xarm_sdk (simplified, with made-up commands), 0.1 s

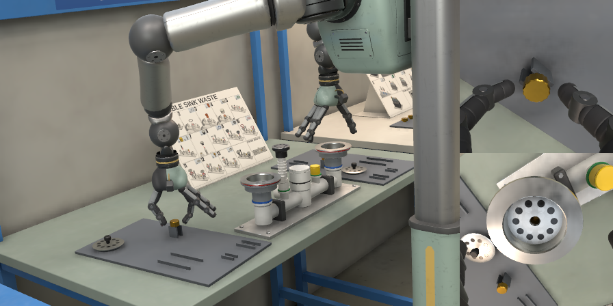R 336 -208 184, 0 0 -100, 43 90 0, 126, tips 0 -76 145, 23 101 131, 0 74 147, -23 102 130. L 501 309 57, 0 0 -100, 74 68 0, 39, tips 0 29 145, 23 -103 129, 0 -27 146, -23 -103 129. Base. Camera -706 1397 641, 65 -72 -25, -75 -65 -9
right.set_servo_cartesian([336.3, -207.9, 184.0, -179.7, -0.1, 154.8])
right.set_gripper_position(850)
right.move_thumb(0.0, -75.6, 145.1)
right.move_index(23.0, 100.6, 131.0)
right.move_middle(0.0, 73.9, 146.6)
right.move_ring(-23.0, 101.8, 129.9)
left.set_servo_cartesian([501.0, 308.6, 57.2, 179.9, 0.1, 132.6])
left.set_gripper_position(264)
left.move_thumb(0.0, 29.4, 144.7)
left.move_index(23.0, -102.9, 128.9)
left.move_middle(0.0, -27.5, 146.1)
left.move_ring(-23.0, -102.8, 128.9)
base.move(0.0, 0.0, 0.0)

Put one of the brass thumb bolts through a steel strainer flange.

right.set_servo_cartesian([340.9, -213.4, 184.4, -179.7, -0.1, 157.8])
right.set_gripper_position(849)
right.move_thumb(0.0, -71.6, 145.1)
right.move_index(23.0, 103.3, 128.4)
right.move_middle(0.0, 69.9, 146.6)
right.move_ring(-23.0, 103.1, 128.7)
left.set_servo_cartesian([501.6, 308.1, 56.3, 179.9, 0.1, 132.7])
left.set_gripper_position(234)
left.move_thumb(0.0, 25.4, 144.7)
left.move_index(23.0, -102.7, 128.6)
left.move_middle(0.0, -24.5, 146.1)
left.move_ring(-23.0, -103.5, 128.6)
base.move(0.1, 0.0, 0.0)
